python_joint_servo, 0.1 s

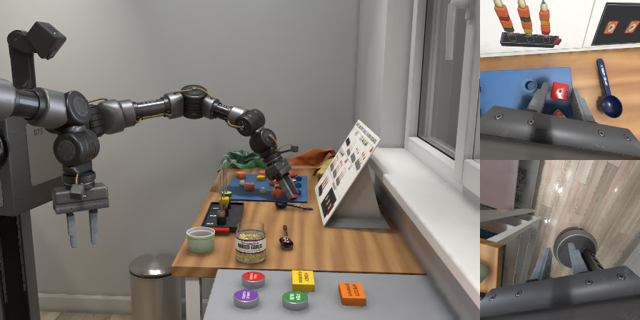R joints 125 41 -115 134 -72 18 45, 400 -268 102, 0 0 -100, -71 -71 0, 32. L joints 104 50 -124 70 -40 6 -69, 708 496 25, 53 -5 -85, -10 -100 0, 43. Torso joints 655. Base. Camera 1056 -1172 511, -30 93 -21, 95 31 0
right.servo_j([2.183, 0.720, -2.000, 2.346, -1.251, 0.318, 0.793])
right.gripper.move(0.032)
left.servo_j([1.819, 0.866, -2.165, 1.223, -0.702, 0.111, -1.203])
left.gripper.move(0.043)
torso.move(0.655)
base.move(0.000, 0.000, 0.000)

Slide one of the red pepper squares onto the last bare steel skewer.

right.servo_j([2.182, 0.720, -2.000, 2.345, -1.251, 0.318, 0.792])
left.servo_j([1.820, 0.864, -2.164, 1.223, -0.704, 0.111, -1.202])
left.gripper.move(0.026)
